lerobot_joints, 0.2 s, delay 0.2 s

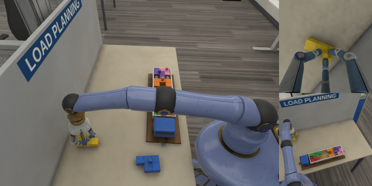R joints -3 73 -11 33 11 70 -3, 732 -6 55, 7 -1 -100, 100 -2 7, 23, tips 0 -19 147, 17 10 147, -17 10 146. Torso joints 590. Base. Camera 454 403 803, 4 -69 -72, -100 -6 1
{"j1.pos": -2.9, "j2.pos": 73.4, "j3.pos": -11.5, "j4.pos": 33.3, "j5.pos": 11.3, "j6.pos": 69.6, "j7.pos": -2.7, "grip.pos": 16, "thumb_x.pos": 0.0, "thumb_y.pos": -19.4, "thumb_z.pos": 146.6, "index_x.pos": 17.0, "index_y.pos": 10.2, "index_z.pos": 146.8, "middle_x.pos": -17.2, "middle_y.pos": 9.9, "middle_z.pos": 146.4, "t1.pos": 589.9, "forward.pos": 0.0, "left.pos": 0.0, "turn_left.pos": 0.0}

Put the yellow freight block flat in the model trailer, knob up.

{"j1.pos": -2.8, "j2.pos": 73.7, "j3.pos": -11.4, "j4.pos": 33.7, "j5.pos": 11.3, "j6.pos": 68.7, "j7.pos": -2.8, "grip.pos": 7, "thumb_x.pos": 0.0, "thumb_y.pos": -11.6, "thumb_z.pos": 146.6, "index_x.pos": 9.6, "index_y.pos": 5.8, "index_z.pos": 146.9, "middle_x.pos": -11.2, "middle_y.pos": 6.8, "middle_z.pos": 146.4, "t1.pos": 589.9, "forward.pos": 0.0, "left.pos": 0.0, "turn_left.pos": 0.0}
